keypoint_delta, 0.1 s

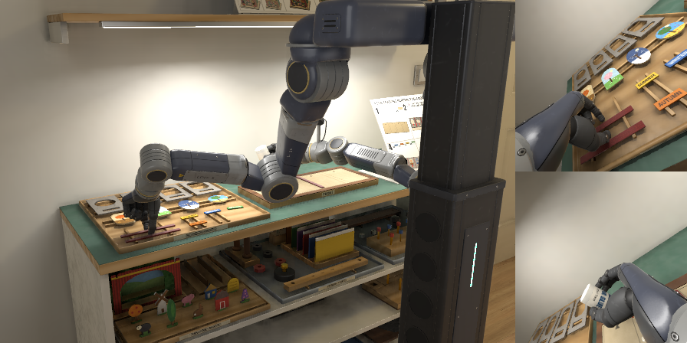R 24 379 1502, -96 23 -13, -14 0 99, 33, tips 15 20 125, 24 68 126, 6 68 126, -10 43 56, -21 41 51. L -277 474 1139, -3 100 5, 53 6 -85, 10, tips 15 -29 125, 15 -64 125, 6 -44 74, -10 -40 66, -21 -39 60. Base. Camera 1337, 0 28 96, 100 1 0

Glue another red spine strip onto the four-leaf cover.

R500500500498500515502500485t501510498i499493498m500497499r500500500l500499501 L500500500497500504502500497t500497500i500501500m500500500r500500500l500500500 B500500500
